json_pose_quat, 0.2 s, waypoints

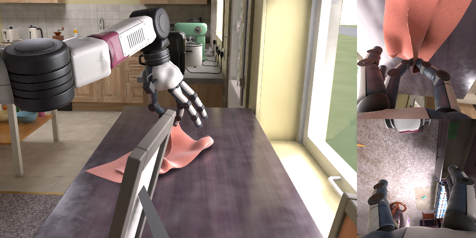R 454 73 1229, 0 0 -100, 0 100 0, 126, tips 0 -75 145, 23 74 147, 0 74 147, -23 74 147. L -286 773 1121, -14 20 -97, -33 -93 -15, 0, tips 0 7 144, 23 -78 145, 0 -7 149, -23 -77 145. Camera 606 828 1382, -96 -4 -28, -4 100 1
{"right": {"position": [0.454, 0.073, 1.229], "rotation": [0.000, 0.000, -1.000, 0.000], "gripper": 0.126, "thumb": [0.000, -0.075, 0.145], "index": [0.023, 0.074, 0.147], "middle": [0.000, 0.074, 0.147], "ring": [-0.023, 0.074, 0.147]}, "left": {"position": [-0.286, 0.773, 1.121], "rotation": [0.089, -0.979, 0.162, 0.084], "gripper": 0.000, "thumb": [0.000, 0.007, 0.144], "index": [0.023, -0.078, 0.145], "middle": [0.000, -0.007, 0.149], "ring": [-0.023, -0.077, 0.145]}}

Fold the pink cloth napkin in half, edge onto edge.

{"left": {"position": [-0.287, 0.771, 1.124], "rotation": [0.086, -0.973, 0.204, 0.068], "thumb": [0.000, -0.008, 0.137], "middle": [0.000, 0.022, 0.132], "ring": [-0.023, -0.077, 0.146]}}
